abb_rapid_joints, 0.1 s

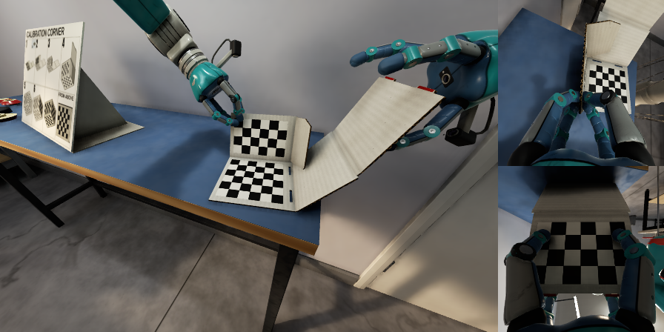R joints 27 59 -27 117 115 -49 -97, 405 -148 982, 12 93 -35, -67 33 67, 112, tips 0 -63 123, 64 0 123, 0 63 123, -63 0 123. L joints 106 20 -147 57 -149 -63 38, 531 49 905, -24 -65 -72, -57 -51 64, 0, tips 0 8 121, 6 0 122, 0 -6 122, -9 0 122. Torso joints 430. Base. Head 3 36. Camera 164 5 1039, 81 4 -58, 5 -100 0
T_ROB_R: MoveAbsJ [26.5,59.1,-26.8,117.3,114.8,-48.5,-96.7], vmax, fine, tool0;
T_ROB_R: g_MoveTo 112.4;
T_ROB_R: Set_thumb [0.0,-63.0,123.1];
T_ROB_R: Set_index [63.9,0.0,123.3];
T_ROB_R: Set_middle [0.0,62.8,123.3];
T_ROB_R: Set_ring [-62.8,0.0,123.2];
T_ROB_L: MoveAbsJ [106.4,20.1,-147.4,57.3,-149.0,-62.9,38.4], vmax, fine, tool0;
T_ROB_L: g_MoveTo 0.3;
T_ROB_L: Set_thumb [0.0,7.8,120.7];
T_ROB_L: Set_index [5.8,0.0,122.5];
T_ROB_L: Set_middle [0.0,-6.0,121.6];
T_ROB_L: Set_ring [-9.2,0.0,121.9];
Set_torso [429.9];
Set_base [0.0,0.0,0.0];
Set_head [2.9,35.5];

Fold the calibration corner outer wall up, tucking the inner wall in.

T_ROB_R: MoveAbsJ [22.8,53.3,-23.6,115.7,119.7,-47.1,-103.9], vmax, fine, tool0;
T_ROB_R: g_MoveTo 111.9;
T_ROB_R: Set_thumb [0.0,-62.9,123.7];
T_ROB_R: Set_index [60.9,0.0,123.3];
T_ROB_R: Set_middle [0.0,62.6,122.8];
T_ROB_R: Set_ring [-62.6,0.0,122.8];
T_ROB_L: MoveAbsJ [106.1,19.8,-147.4,57.6,-149.0,-62.2,38.1], vmax, fine, tool0;
T_ROB_L: g_MoveTo 0.0;
T_ROB_L: Set_thumb [2.0,-9.6,108.8];
T_ROB_L: Set_index [-26.2,-5.0,93.5];
T_ROB_L: Set_middle [3.0,32.0,76.1];
T_ROB_L: Set_ring [22.9,-5.0,94.8];
Set_base [-0.1,0.0,0.0];
